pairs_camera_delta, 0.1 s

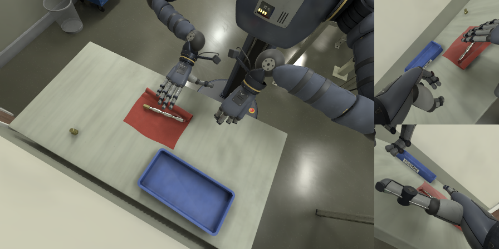R -38 -109 729, -21 67 71, -39 61 -69, 96, tips 122 4 34, 27 144 97, 5 154 102, -17 145 97, -39 123 85. L 132 -34 637, -5 36 93, 68 -67 30, 25, tips 15 -27 124, 24 -67 125, 7 -67 126, -10 -40 66, -21 -39 60. Camera 1536, 5 -36 -93

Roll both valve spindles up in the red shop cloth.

R: position x=-38 y=+6 z=-30 rotation rx=+5.2 ry=-0.8 rz=-3.7 grip=-1 thumb thumb_x=+0 thumb_y=+0 thumb_z=+0 index index_x=+0 index_y=+0 index_z=+0 middle middle_x=+0 middle_y=+0 middle_z=+0 ring ring_x=+0 ring_y=+0 ring_z=+0 little little_x=+0 little_y=+0 little_z=+0 | L: position x=-32 y=+12 z=-4 rotation rx=-0.4 ry=-0.6 rz=+0.2 grip=-1 thumb thumb_x=+0 thumb_y=-1 thumb_z=+0 middle middle_x=+0 middle_y=+0 middle_z=+0 ring ring_x=+0 ring_y=+0 ring_z=-1 little little_x=+0 little_y=+0 little_z=+0
